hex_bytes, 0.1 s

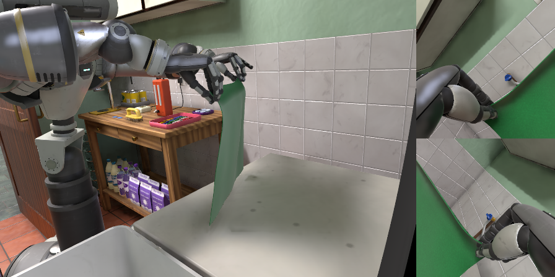R 1 87 592, 43 90 12, 86 -45 24, 0, tips 9 33 106, 14 42 105, 4 43 106, -10 38 103, -24 40 92. L 85 86 881, 52 78 -33, -66 62 41, 0, tips 12 -32 106, 14 -43 106, 3 -42 107, -10 -38 102, -23 -74 92. Camera 1239, -2 28 96, 100 9 0

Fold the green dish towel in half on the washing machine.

7FD80B7EB800800800FFF80080080080080080080080080080080080080080080080C7F77F5800800800FF7800800800800800800800800800800800800800800800
